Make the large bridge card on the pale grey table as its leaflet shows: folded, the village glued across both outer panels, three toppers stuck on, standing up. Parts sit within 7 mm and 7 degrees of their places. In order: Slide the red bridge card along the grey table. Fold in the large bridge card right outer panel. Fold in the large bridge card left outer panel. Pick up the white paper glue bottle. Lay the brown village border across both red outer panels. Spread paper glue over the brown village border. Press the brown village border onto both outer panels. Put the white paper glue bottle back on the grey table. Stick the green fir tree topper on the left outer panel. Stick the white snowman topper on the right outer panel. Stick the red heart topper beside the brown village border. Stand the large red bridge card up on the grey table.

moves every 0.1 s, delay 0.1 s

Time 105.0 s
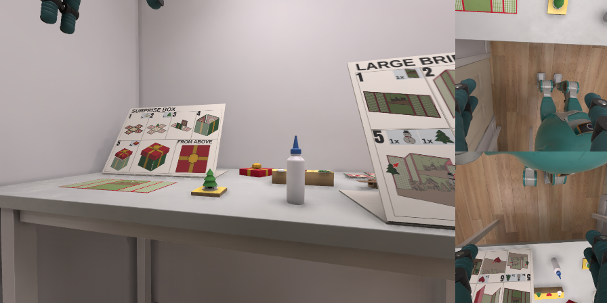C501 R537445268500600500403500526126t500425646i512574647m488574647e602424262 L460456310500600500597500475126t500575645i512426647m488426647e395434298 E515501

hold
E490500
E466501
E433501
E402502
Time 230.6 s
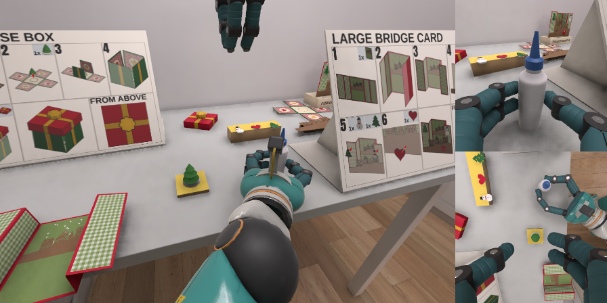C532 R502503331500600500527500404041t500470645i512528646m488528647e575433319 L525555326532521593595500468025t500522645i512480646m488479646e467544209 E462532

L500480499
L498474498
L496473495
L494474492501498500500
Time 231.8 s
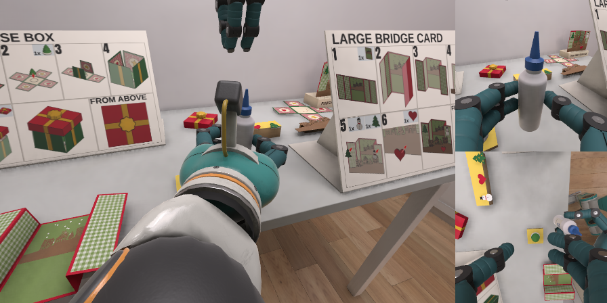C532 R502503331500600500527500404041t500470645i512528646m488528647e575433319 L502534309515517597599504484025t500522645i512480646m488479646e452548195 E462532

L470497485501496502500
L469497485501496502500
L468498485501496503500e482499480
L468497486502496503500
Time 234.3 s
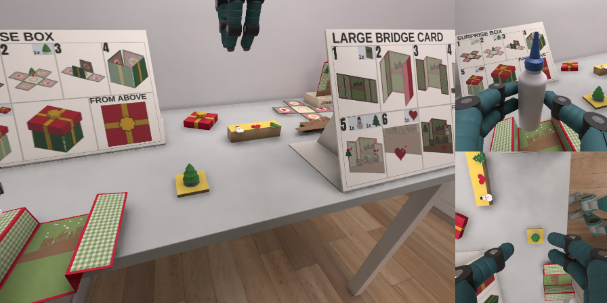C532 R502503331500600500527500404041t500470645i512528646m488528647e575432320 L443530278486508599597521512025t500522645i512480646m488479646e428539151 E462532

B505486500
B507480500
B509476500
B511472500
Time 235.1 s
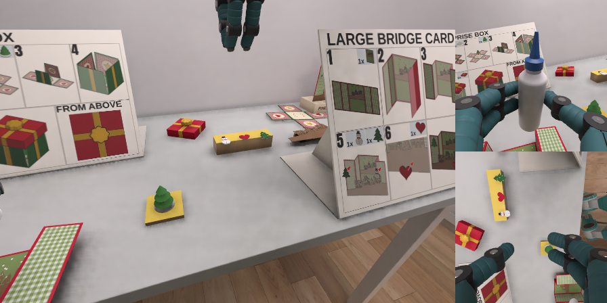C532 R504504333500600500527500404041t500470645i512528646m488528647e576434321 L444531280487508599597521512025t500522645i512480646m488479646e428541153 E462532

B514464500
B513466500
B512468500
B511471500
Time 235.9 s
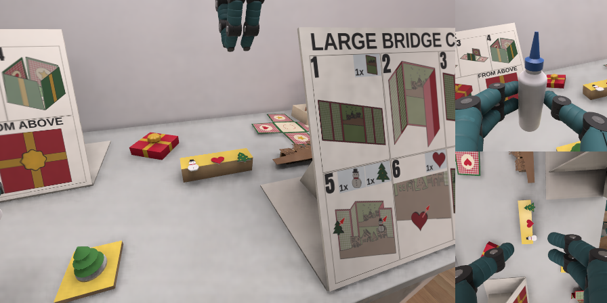C532 R503499337500600500528500404041t500470645i512528646m488528647e576429326 L444526283486508599597521512025t500522645i512480646m488479646e429536156 E462532

hold
hold
hold
hold
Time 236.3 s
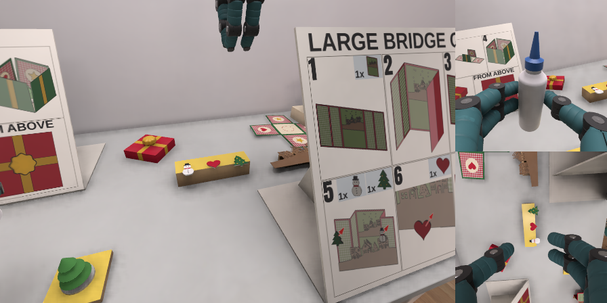C532 R502504332500600500528500404041t500470645i512528646m488528647e575434320 L443531278485508599597521513025t500522645i512480646m488479646e429540151 E462532

hold
R505502502t500497500i500503500m500503500
R510504503t500489500i500511500m500511500
R517508506t500481500i500520500m500519500
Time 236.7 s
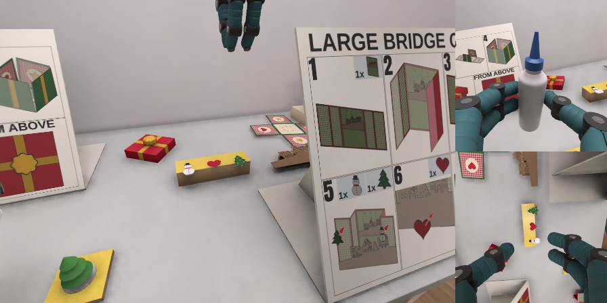C532 R503504332500600500528500404043t500469645i512529646m488530647e577434321 L443531278485508599597521513025t500522645i512480646m488479646e429540151 E462532

R522511508t500482500i500518500m500518500
R526514509
R528516510t500495500
R528518510
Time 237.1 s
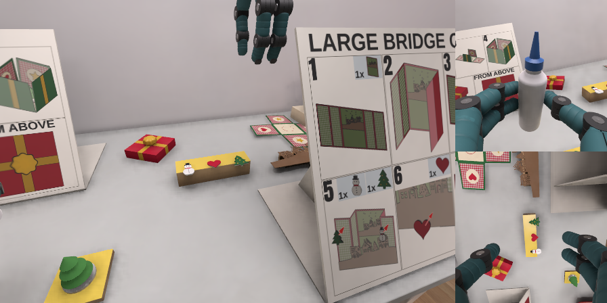C532 R512508336500600500528500404078t500451646i512547647m488547647e583437320 L443531278485508599597521513025t500522645i512480646m488479646e429540151 E462532

R528519511 Li500504500
R527519510i500501500
R526520509
R526521508e516504493
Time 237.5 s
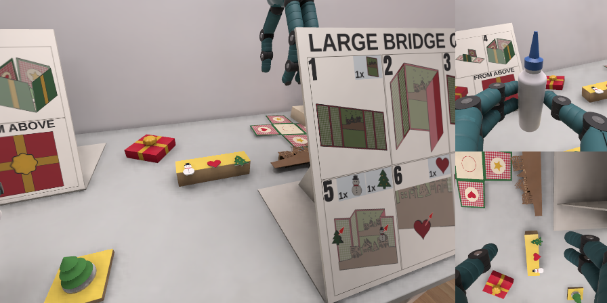C532 R525518341500600500528500404082t500450646i512548646m488549647e595442317 L443531278485508599597521513025t500522645i512480647m488479646e429540151 E462532

R526522508
R525522507
R524526507
R522526507
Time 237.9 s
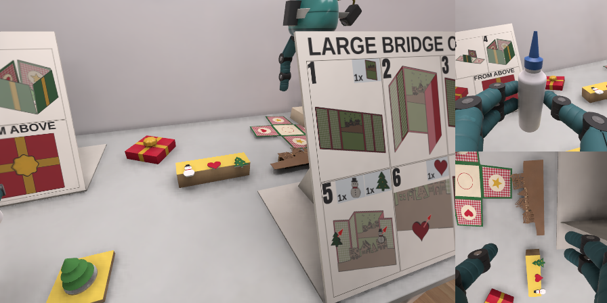C531 R535528340500600500527500404082t500450646i512549646m488549647e599445311 L441532276487508599597521511025t500522645i512480647m488479646e426541149 E462532

R521526506
R519525504
R516523504
R511518503
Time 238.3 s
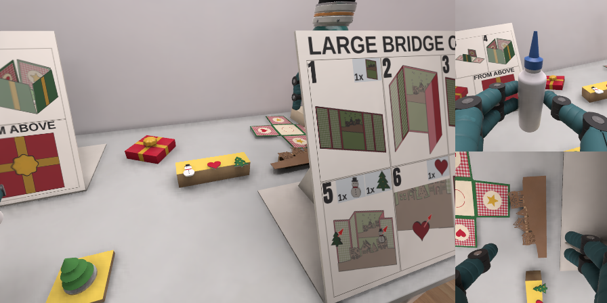C532 R545539346500600500528500404082t500450646i512549646m488549647e603448314 L443532278485508599597521513025t500522645i512480647m488479646e429540151 E462532

R507512503
R504505502
hold
R500500499
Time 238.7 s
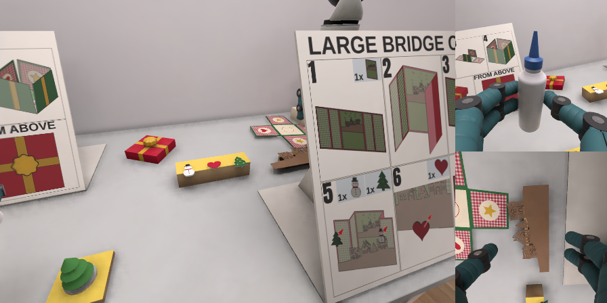C532 R548544347500600500528500404082t500450646i512549646m488549647e604449314 L443532278485508599597521513025t500522645i512480647m488479646e429540151 E462532

hold
Rt500504500i500495500m500496500
R500502500t500503500i500497500m500498500
R500504500t500508500i500494500m500494500
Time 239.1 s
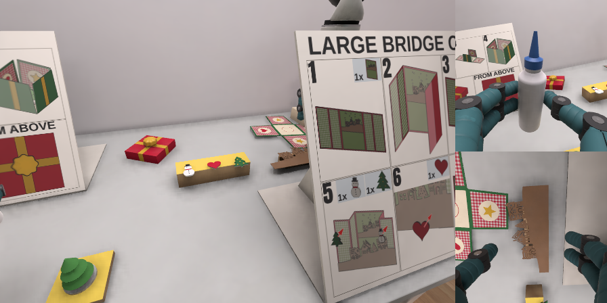C532 R548544347500600500528500404079t500451646i512547646m488547647e604449314 L443532278485508599597521513025t500522645i512480647m488479646e429540151 E462532

R500507500t500499500i500499500m500499500
R499508499t500505500i500495500m500495500
R499510499t500499500i500499500m500499500
R499512499t500503500i500496500m500496500
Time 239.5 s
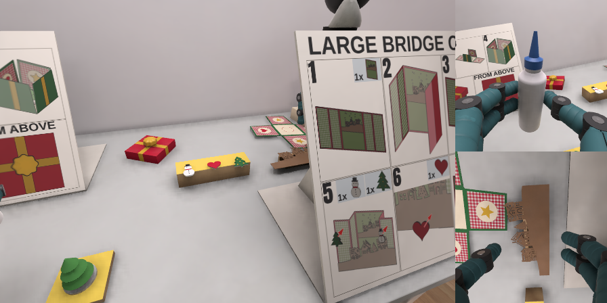C532 R547547347500600500528500404071t500455646i512543646m488544647e603450315 L443532278485508599597521513025t500522645i512480647m488479646e429541151 E462532

R500512499t500499500i500501500m500501500
R500512500m500501500e494500504 Li500505498
R500512500i500502500
R499511500
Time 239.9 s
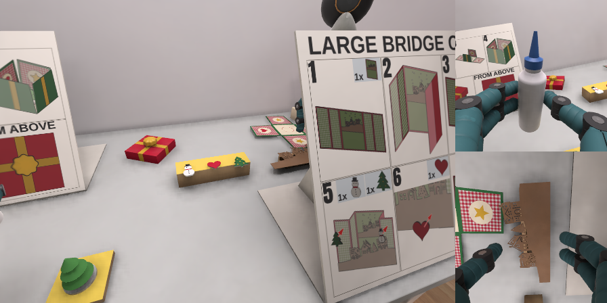C532 R547553347500600500528500404071t500455646i512543646m488543647e600451317 L443532278485508599597521513025t500522645i512480647m488479646e429541151 E462532

R500510500
R500512500
R500513500
R500512500
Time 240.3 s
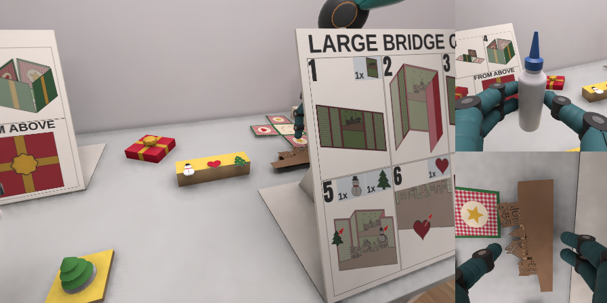C532 R547557347500600500528500404072t500455646i512543646m488544647e598452319 L443531278485508599597521513025t500522645i512480647m488479646e429540151 E462532

R501511500
R501509500
R500507500
R500505500
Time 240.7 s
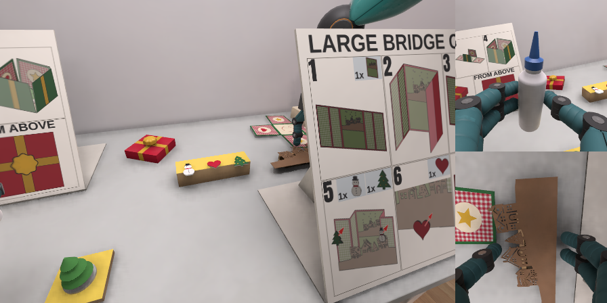C532 R547561347500600500528500404072t500455646i512543646m488544647e597454320 L443531278485508599597521513025t500522645i512480647m488479646e429540151 E462532

hold
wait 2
Rt500505500i500495500m500495500
hold
Ri500495500m500495500
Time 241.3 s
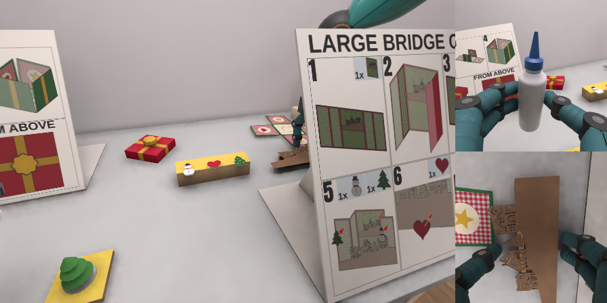C532 R547562347500600500528500404068t500457646i512542646m488542647e597454320 L443531278485508599597521513025t500522645i512480647m488479646e429540151 E462532

Rt500505500i500495500m500495500
Rt500505500i500495500m500495500
Rt500505500i500495500m500495500
Rt500501500i500499500m500499500
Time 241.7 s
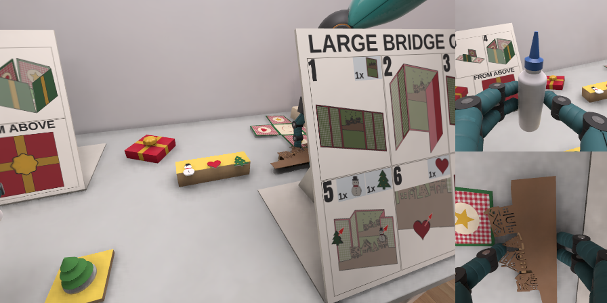C532 R547562347500600500528500404059t500462646i512537647m488537647e597454320 L443531278485508599597521513025t500522645i512480647m488479646e429540151 E462532

Rt500504499i500498499m500498499
Rt500506499i500496500m500496500
hold
Rt500506499i500495500m500495500
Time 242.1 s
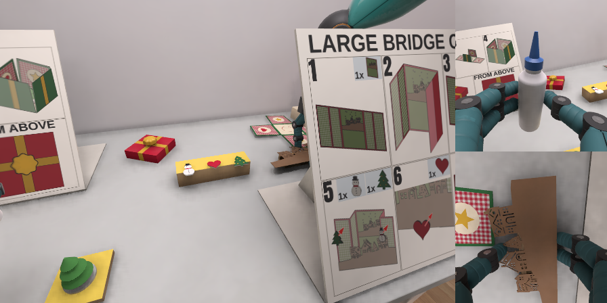C532 R547562347500600500528500404053t500465645i512535646m488535647e597454320 L443531278485508599597521513025t500522645i512480647m488479646e429540151 E462532

Rt500505499i500495499m500495499
Rt500502501i500497500m500497500
Rt500489501i500510500m500509500
Rt500485501i500514501m500513501
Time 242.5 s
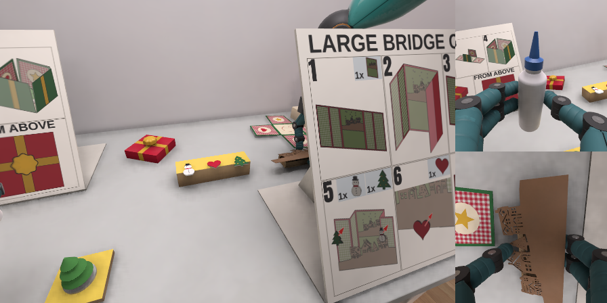C532 R547562347500600500528500404044t500470645i512530646m488531646e597454320 L443531278485508599597521513025t500522645i512480647m488479646e429540151 E462532

Rm500512500
hold
hold
hold
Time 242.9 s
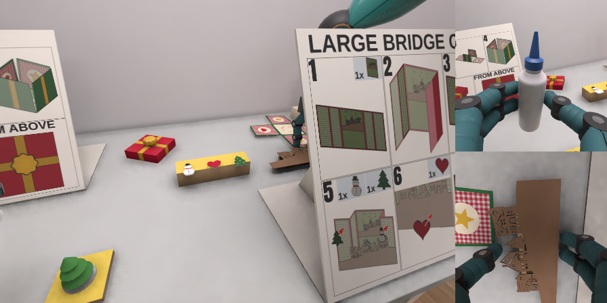C532 R547562347500600500528500404072t500455646i512544647m488543647e597454320 L443531278485508599597521513025t500522645i512480647m488479646e429540151 E462532

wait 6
R499501499t500502500i500499500m500498500
R499502499t500506500i500496500m500496500
R499502499t500502500i500499500m500499500
R499502499t500505500i500496500m500496500
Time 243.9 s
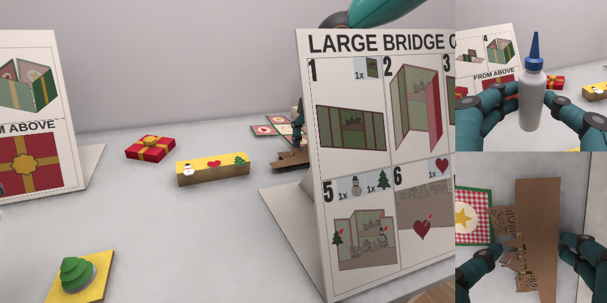C532 R547563346500600500528500404066t500459646i512542647m488541647e596455320 L443531278485508599597521513025t500522645i512480647m488479646e429540151 E462532

R499502499t500498500i500500499m500501500
R500502499
Ri500501500
Rt500499500m500501500
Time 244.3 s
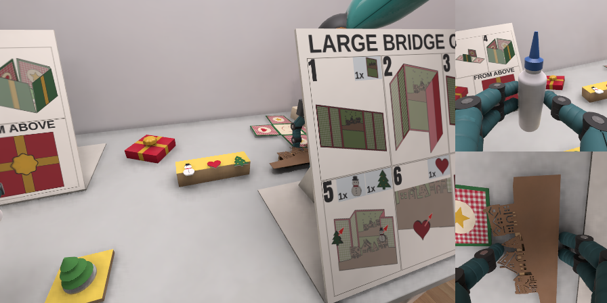C532 R547564346500600500528500404068t500457646i512542647m488542647e596455320 L443531278485508599597521513025t500522645i512480647m488479646e429540151 E462532

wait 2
Rt500505500i500495500m500495500
hold
Rt500505500i500495500m500495500
Rt500505500i500495500m500495500
Rt500505500i500495500m500495500
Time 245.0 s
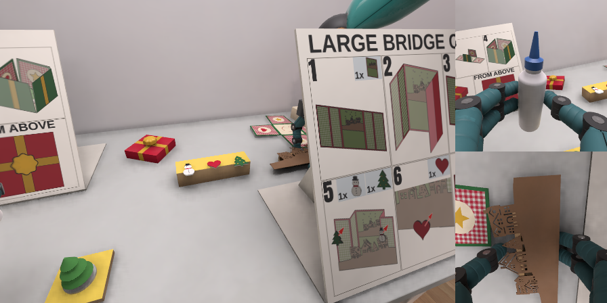C532 R547564346500600500528500404058t500462646i512537647m488537647e596455320 L443531278485508599597521513025t500522645i512480647m488479646e429540151 E462532

Rt500505500i500495500m500495500
Rt500505500i500495500m500495500
Rt500505500i500495500m500495500
Rt500505500i500495500m500495500
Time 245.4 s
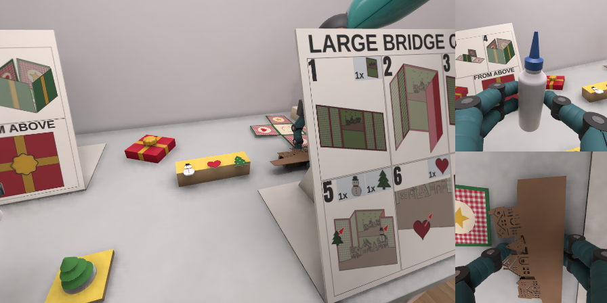C532 R547564346500600500528500404047t500468646i512531647m488531647e596455320 L443531278485508599597521513025t500522645i512480647m488479646e429540151 E462532

Rt500505500i500495500m500495500
Rt500501500i500495500m500495500
Rt500502500i500499500m500499500
Rt500505498i500498499m500498499
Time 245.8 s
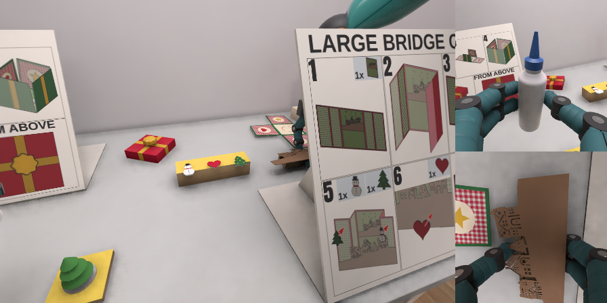C532 R547564346500600500528500404041t500469646i512527647m488528647e596455320 L443531278485508599597521513025t500522645i512480647m488479646e429540151 E462532

Rt500506498
R500498500t500507498i500497499m500497499
R500497500i500497500m500497500
R500496500t500502500
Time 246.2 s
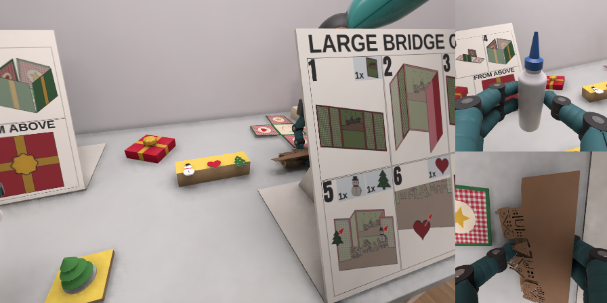C532 R547563346500600500528500404034t500475644i512526646m488526646e596455320 L443531278485508599597521513025t500522645i512480647m488479646e429540151 E462532

R500495500t500502500i500498500m500498500
R500493500t500503500i500498500m500498500
R499492500i500498500m500498500
R499492500i500498500m500498500
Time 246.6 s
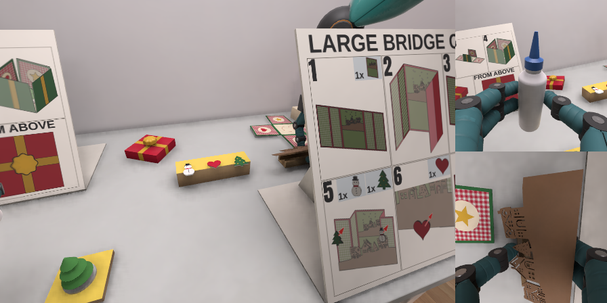C532 R547560346500600500528500404030t500477644i512524646m488524646e597454319 L443531278485508599597521513025t500522645i512480647m488479646e429540151 E462532

R500493500t500502500i500497500m500497500
R500493500t500502500
R500493499t500502500
R500494499t500502500i500498500m500498500
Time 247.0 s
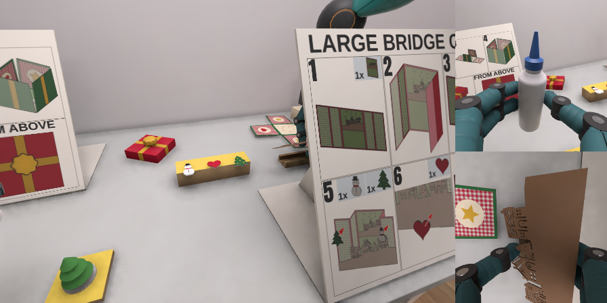C532 R547557346500600500528500404026t500479644i512521646m488522646e598453319 L443531278485508599597521513025t500522645i512480647m488479646e429540151 E462532

R500496500t500502500i500498500m500498500
Rt500502501i500496501m500496501
Rt500503501
Rt500503501i500496500m500496500
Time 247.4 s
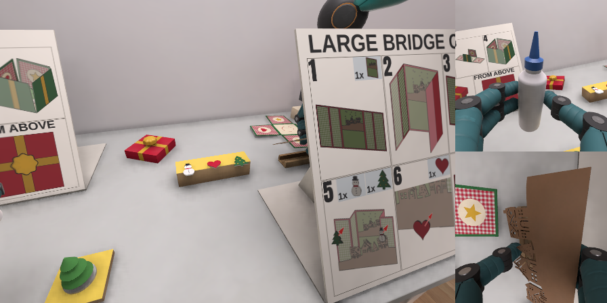C532 R547556346500600500528500404020t500481645i512518647m488518647e599452318 L443531278485508599597521513025t500522645i512480647m488479646e429540151 E462532

Rt500504500i500494500m500495500
R500497500t500499500i500499500m500494500
R500493501
R500486501t500504498i500499499m500499499
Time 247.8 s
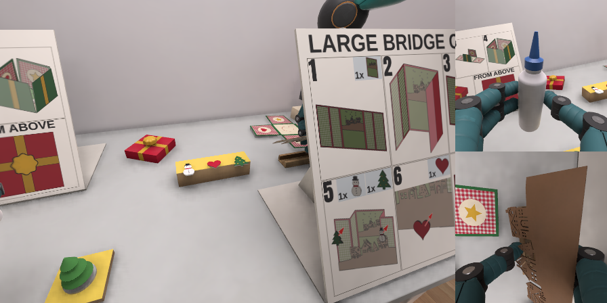C532 R547555346500600500528500404017t500481646i512516647m488513647e600452318 L443531278485508599597521513025t500522645i512480647m488479646e429540151 E462532

R499481501t500508498i500497499
R497476501
R496475501t500505499
R494475500i500498499m500498499
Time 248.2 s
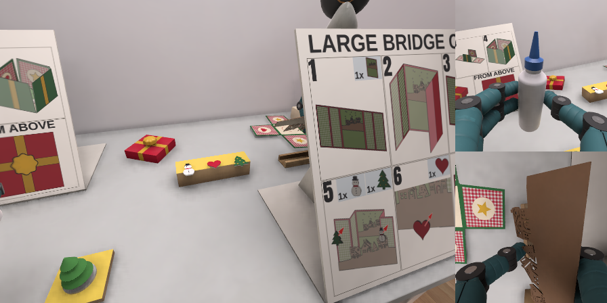C532 R546546347500600500528500404009t500487644i512513646m488514646e602450316 L443531278485508599597521513025t500522645i512480647m488479646e429540151 E462532

R491478498t500501500i500498500
R486479497m500498500e495492501
R480480495
R475481493t500501499m500499500
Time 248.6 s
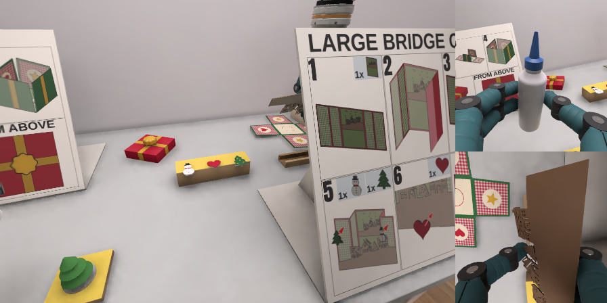C532 R540536345500600500528500404006t500489644i512512646m488512646e601446315 L443531278485509599597521513025t500522645i512480647m488479646e429540151 E462532

R472482493t500502500i500498500m500498500
R471485493
R470487493
R471489493t500501500m500498500
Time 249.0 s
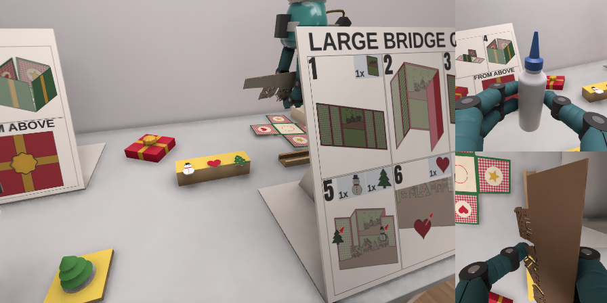C532 R527528342500600500528500404003t500490644i512510646m488510646e593444319 L443531278485508599597521513025t500522645i512480647m488479646e429540151 E462532

R472491493t500502500i500498500
R473493492e478494506
R473493491m500499500
R473494491t500502500i500498500m500498500
